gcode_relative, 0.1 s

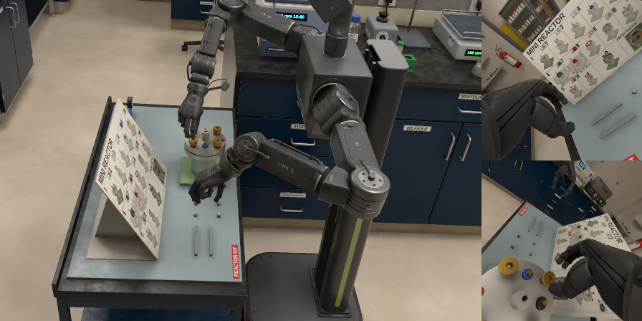R 452 40 199, 1 0 -100, 33 94 0, 35, tips 12 16 105, 20 63 105, 5 63 105, -8 34 56, -18 33 50. L 408 372 206, 0 0 -100, -100 0 0, 33, tips 12 -17 104, 20 -62 106, 5 -62 105, -8 -34 55, -18 -33 50. Base. Camera 452 1534 1146, -8 -82 -57, -100 4 8

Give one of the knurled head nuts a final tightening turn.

T1 G91 G1 X-0.5 Y0.2 Z-6.0 A0.0 B0.0 C0.0 S34.2
T2 G91 G1 X0.0 Y0.0 Z0.0 A0.0 B0.0 C0.0 S32.3
